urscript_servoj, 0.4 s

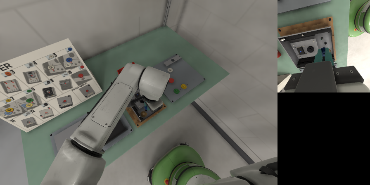R joints -74 74 111 130 -65 -85 30, 595 30 62, 0 0 -100, -100 1 0, 13. Torso joints 510. Base. Head -34 64. Camera 493 160 541, 36 -25 -90, -57 -82 0
servoj([-1.2874, 1.2994, 1.9338, 2.2758, -1.1324, -1.4850, 0.5255])
rq_move(221)
set_torso([0.510])
set_base([0.000, 0.000, 0.0000])
set_head([-0.6019, 1.1190])

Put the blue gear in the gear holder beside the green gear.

servoj([-1.0975, 1.2388, 1.8642, 2.2566, -1.1343, -1.5661, 0.3740])
rq_move(232)
set_base([0.000, 0.000, 0.0001])
